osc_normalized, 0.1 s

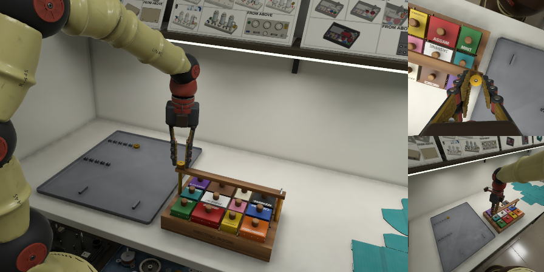R 512 74 1041, 0 0 -100, -72 70 0, 23. Base. Camera -55 -549 1545, 65 61 -45, 71 -70 6

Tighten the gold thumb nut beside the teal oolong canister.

[0.000, 0.000, 0.000, 0.000, 0.000, -0.004, 0.43, 0.000, 0.000, 0.000]
